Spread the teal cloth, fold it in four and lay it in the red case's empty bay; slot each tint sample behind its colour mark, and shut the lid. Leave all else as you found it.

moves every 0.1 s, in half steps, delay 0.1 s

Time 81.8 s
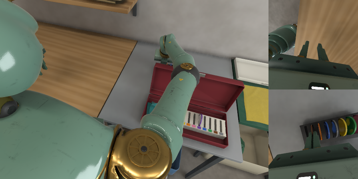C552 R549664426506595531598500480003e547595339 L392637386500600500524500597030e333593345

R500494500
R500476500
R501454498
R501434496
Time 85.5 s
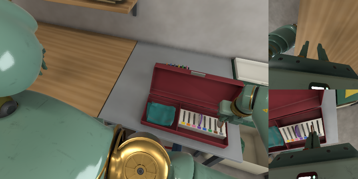C552 R600652329505598518596500471003e584593248 L392637386500600500524500597030e333593345

R501538503
R500536500e504486506
R498530499e504486508
R498516499e503492505
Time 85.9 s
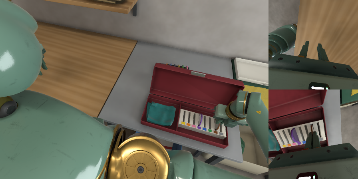C552 R601660330505598518596500470003e585591251 L392637386500600500524500597030e333593345

hold
hold
hold
R501500498500500500514
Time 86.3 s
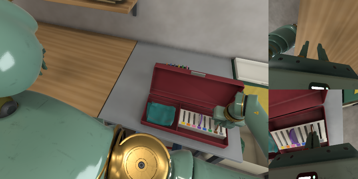C552 R601663330506598518596500470003e585590251 L392637386500600500524500597030e333593345

R501500498500500500512
hold
hold
R500482500
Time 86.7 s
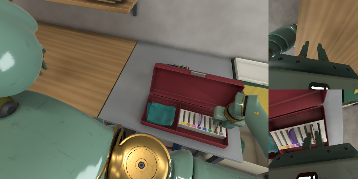C552 R601663330505598518596500470015e585590251 L392637386500600500524500597030e333593345

R500452500
R493430508
R484420522498500499500
R472416545
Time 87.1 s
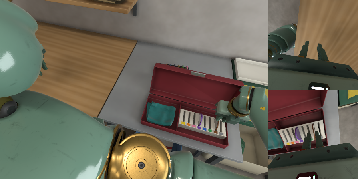C552 R600651331506598519596500470015e585590250 L392637386500600500524500597030e333593345

R455412569496500501500
R447410583
R446410585497500501500
R448414586497500501500
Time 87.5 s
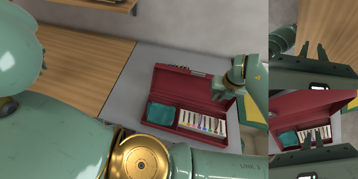C552 R590632347506599516596499470015e588583263 L392637386500600500524500597030e333593345

R448422590e490444598 Le500500500
R453442602503496499500
R462470614509492499500
R464506619511492499500
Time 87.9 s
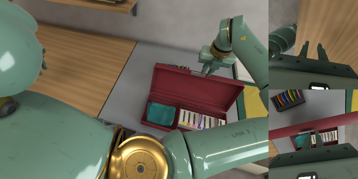C552 R580617369505598517596500472015e586572285 L392637386500600500524500597030e333593345

R462534618511494499500
R458554612511494498500
R455570603509496497500
R452578600509496499500
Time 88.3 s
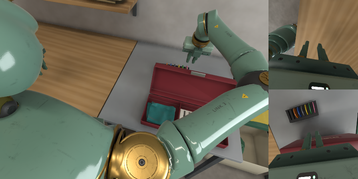C552 R571626394505597523597500477015e578572307 L392637386500600500524500597030e333593345

R452580600509496499500
R455576595509498497500
R458572587508498496500
R466558571507498498500
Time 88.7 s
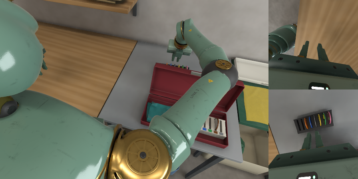C552 R560643415506596527598500479015e565581326 L392637386500600500524500597030e333593345

R478540547
R489524526
R498512512
R501504503503500499500
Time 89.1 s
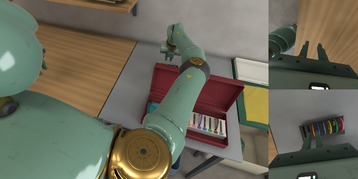C552 R555650425506596529598500479015e552587337 L392637386500600500524500597030e333593345

R502500501
hold
hold
hold
R501528498
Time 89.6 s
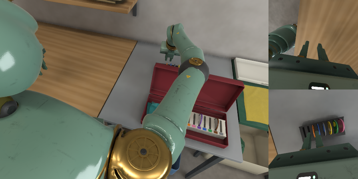C552 R555651425506595530598500479015e552588337 L392637386500600500524500597030e333593345

R501554498
R498558499
R500546500
R500526500
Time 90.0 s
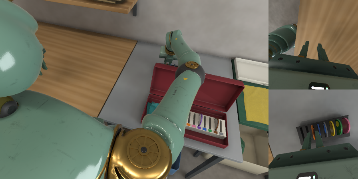C552 R555660425506595530598500479015e550593338 L392637386500600500524500597030e333593345

hold
hold
R501498498
hold
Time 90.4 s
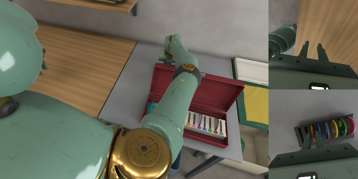C552 R555663425506595530598500479015e549595338 L392637386500600500524500597030e333593345

R500498500500500500485
hold
hold
hold
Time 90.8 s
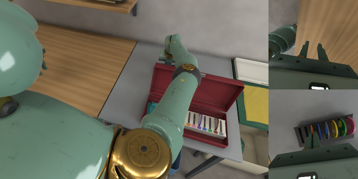C552 R555663425506595530598500479003e548595338 L392637386500600500524500597030e333593345

R499496497
R499478497
R501454498
R501434498
